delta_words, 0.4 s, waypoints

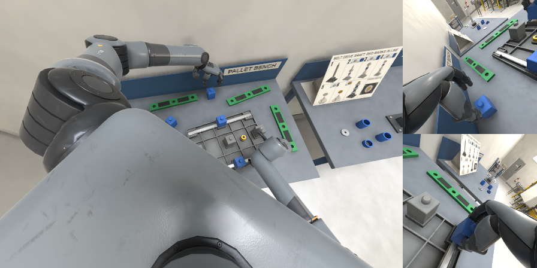R 350 724 210, 0 100 0, 94 0 33, 38, tips 16 18 124, 26 73 125, 6 73 125, -13 42 57. L 59 680 579, 0 100 -1, -98 0 -22, 60, tips 17 -9 124, 27 -85 125, 6 -85 125, -13 -40 66. Base. Head 36 68. Camera 810, 0 93 37, 100 0 0

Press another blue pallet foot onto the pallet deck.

R right 0 close 15t503530492i499485497m500484495r500499500 L left 3 down 31 away 5 ccw 4 open 1t500500500i500500500m500500500r500500500 B500500500
